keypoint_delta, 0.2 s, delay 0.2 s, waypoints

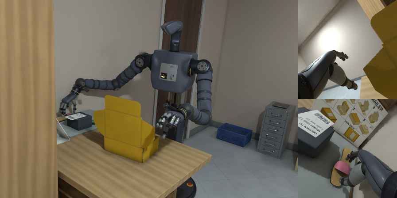R -515 611 1709, 0 100 0, -65 0 -76, 62, tips 15 8 124, 24 86 125, 6 86 125, -10 40 66, -22 39 60. L 90 438 1061, -44 67 -60, 28 74 61, 90, tips 15 6 125, 24 -99 126, 7 -99 125, -10 -40 66, -21 -39 59. Base. Camera 661, 2 27 96, 100 -7 0

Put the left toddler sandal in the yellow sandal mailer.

R500508500501501504498500496t500499500i500500500m500500500r500500499l500500500 L500500500499496498502503503t500500500m500500500r500500500l501500499 B500500500
